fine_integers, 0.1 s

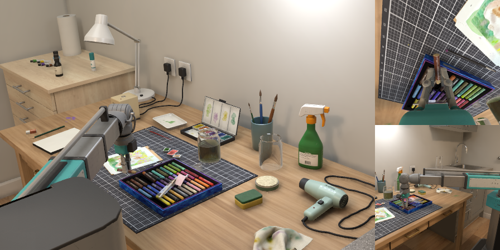R 550 -546 60, 0 0 -100, 50 -87 0, 10. Camera -814 168 826, 75 -54 -38, -61 -79 -7
55019,-54619,6011,30337,8121,72,981

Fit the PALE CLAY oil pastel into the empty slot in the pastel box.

53422,-55840,5991,30934,5725,-33,17
